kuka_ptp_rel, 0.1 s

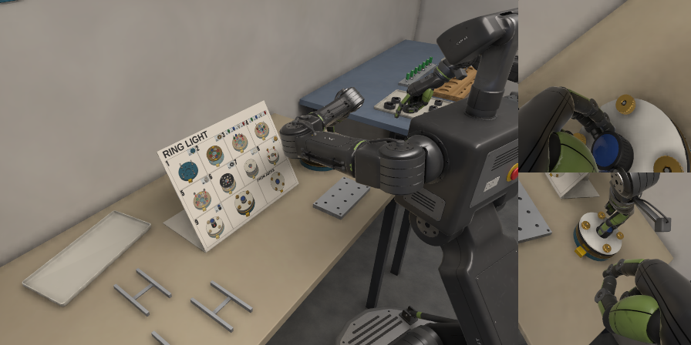R joints 88 81 -65 136 99 -72 12, 333 -226 1039, -3 -2 -100, 70 71 -3, 0, tips 33 78 94, 28 110 122, 5 40 64, -10 38 59, -22 38 55. L joints 79 10 -83 87 43 -101 98, 537 7 907, -1 0 -100, -89 -45 1, 34, tips 14 -18 124, 23 -68 125, 6 -67 125, -10 -43 55, -22 -41 51. Torso joints 389. Base. Camera -405 844 1614, 71 -44 -55, -54 -84 -2

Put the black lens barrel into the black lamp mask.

L: PTP_REL {A1 0.05, A2 -0.16, A3 0.03, A4 -0.57, A5 -0.03, A6 0.28, A7 -0.31}
L: GRIP(19.3)
